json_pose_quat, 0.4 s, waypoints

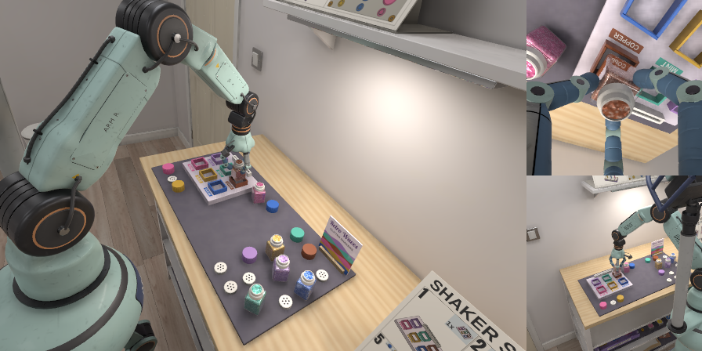R 508 212 108, 5 7 -100, 0 100 7, 42, tips 0 -25 146, 27 14 146, -27 14 146. Base. Camera 89 -485 685, 49 64 -60, 84 -54 10
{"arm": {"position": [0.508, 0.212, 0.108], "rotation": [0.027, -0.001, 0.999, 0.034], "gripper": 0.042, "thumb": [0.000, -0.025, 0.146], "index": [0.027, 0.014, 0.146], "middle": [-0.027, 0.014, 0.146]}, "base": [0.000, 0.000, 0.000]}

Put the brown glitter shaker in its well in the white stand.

{"arm": {"position": [0.506, 0.207, 0.101], "rotation": [0.042, -0.001, 0.998, 0.050], "gripper": 0.027, "thumb": [0.000, -0.021, 0.145], "index": [0.019, 0.011, 0.143], "middle": [-0.020, 0.010, 0.144]}}
